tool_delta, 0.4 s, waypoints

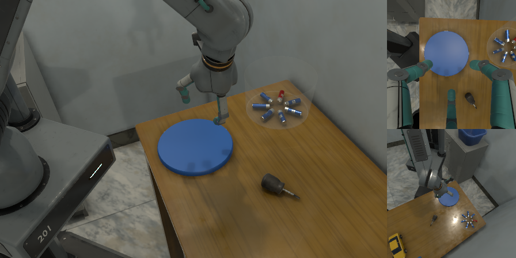R -4 515 646, -14 93 33, 98 18 -9, 80, tips 0 -49 147, 41 24 147, -41 24 147. Camera 703, -5 68 73, 100 7 0

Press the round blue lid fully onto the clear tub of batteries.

R520487555494514529486t500507500i493497500m507497500
